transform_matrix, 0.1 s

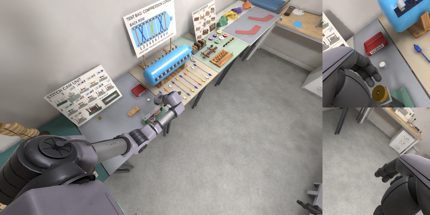R 455 -425 329, 0 0 -100, 100 0 0, 96, tips 15 -12 123, 26 105 124, 5 106 125, -16 106 122, -40 102 103. L 528 365 129, 1 -1 -100, 8 -100 1, 41, tips 15 -18 124, 23 -75 125, 5 -74 125, -11 -40 66, -27 -38 59. Base. Head 45 62. Camera 205 45 916, 33 33 -88, 71 -71 0
right matrix: 0.000 1.000 0.000 0.455 1.000 0.000 0.000 -0.425 0.000 0.000 -1.000 0.329; gripper: 0.096; thumb: 0.015 -0.012 0.123; index: 0.026 0.105 0.124; middle: 0.005 0.106 0.125; ring: -0.016 0.106 0.122; little: -0.040 0.102 0.103
left matrix: 0.997 0.083 0.006 0.528 0.083 -0.997 -0.006 0.365 0.006 0.006 -1.000 0.129; gripper: 0.041; thumb: 0.015 -0.018 0.124; index: 0.023 -0.075 0.125; middle: 0.005 -0.074 0.125; ring: -0.011 -0.040 0.066; little: -0.027 -0.038 0.059
base: 0.000 0.000 0.000
head: 0.786 1.083

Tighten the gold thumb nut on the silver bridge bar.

left matrix: 0.997 0.080 0.004 0.528 0.080 -0.997 -0.006 0.365 0.004 0.006 -1.000 0.129; gripper: 0.034; thumb: 0.015 -0.023 0.124; index: 0.023 -0.071 0.125; middle: 0.005 -0.069 0.125; ring: -0.012 -0.040 0.065
head: 0.788 1.080
